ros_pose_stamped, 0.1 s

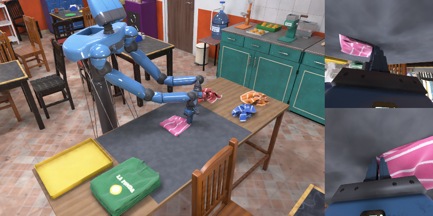R 640 -10 814, -1 -8 -100, -50 -86 8, 11. L 647 108 885, 0 -64 -77, 100 0 0, 0. Base. Camera 989 -1508 1981, -30 78 -56, 94 34 -3
right_pose: {position: {x: 0.6396, y: -0.0101, z: 0.8138}, orientation: {x: 0.965, y: -0.260, z: 0.005, w: 0.041}}
right_gripper: {position: 0.0105}
left_pose: {position: {x: 0.6475, y: 0.1076, z: 0.8846}, orientation: {x: 0.666, y: 0.663, z: -0.241, w: 0.242}}
left_gripper: {position: 0.0000}
base: {forward: 0.0000, left: 0.0000, turn_left: 0.000}

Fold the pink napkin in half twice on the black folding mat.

right_pose: {position: {x: 0.6385, y: -0.0115, z: 0.8104}, orientation: {x: 0.965, y: -0.260, z: 0.007, w: 0.045}}
right_gripper: {position: 0.0055}
left_pose: {position: {x: 0.6478, y: 0.1073, z: 0.8840}, orientation: {x: 0.666, y: 0.663, z: -0.241, w: 0.242}}
base: {forward: 0.0001, left: -0.0003, turn_left: 0.000}
